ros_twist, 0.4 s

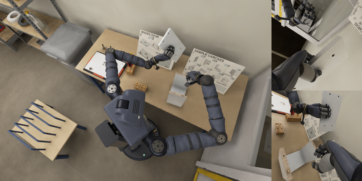R 542 -39 348, 1 -1 -100, 44 90 0, 20, tips 15 29 124, 21 64 125, 4 65 125, -13 66 122, -28 68 109. L 614 228 424, 91 22 36, -7 92 -39, 9, tips 15 -32 124, 22 -57 125, 6 -55 126, -12 -53 122, -28 -53 109. Base. Camera 32 -226 1282, 17 38 -91, 78 -61 -11

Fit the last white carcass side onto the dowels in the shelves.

right_twist: {linear: {x: 0.000, y: 0.000, z: 0.000}, angular: {x: 0.00, y: 0.00, z: 0.00}}
right_gripper: {position: 0.020}
right_thumb: {thumb_x: 0.000, thumb_y: 0.000, thumb_z: 0.000}
right_index: {index_x: 0.000, index_y: 0.000, index_z: 0.000}
right_middle: {middle_x: 0.000, middle_y: 0.000, middle_z: 0.000}
right_ring: {ring_x: 0.000, ring_y: 0.000, ring_z: 0.000}
right_little: {little_x: 0.000, little_y: 0.000, little_z: 0.000}
left_twist: {linear: {x: -0.051, y: -0.045, z: -0.006}, angular: {x: 0.51, y: -0.49, z: -0.05}}
left_gripper: {position: 0.000}
left_thumb: {thumb_x: 0.000, thumb_y: 0.000, thumb_z: 0.000}
left_index: {index_x: -0.001, index_y: 0.002, index_z: -0.003}
left_middle: {middle_x: -0.001, middle_y: -0.009, middle_z: 0.007}
left_ring: {ring_x: 0.000, ring_y: 0.000, ring_z: 0.000}
left_little: {little_x: 0.000, little_y: 0.000, little_z: 0.000}
cmd_vel: {linear: {x: 0.000, y: 0.000}, angular: {z: 0.000}}
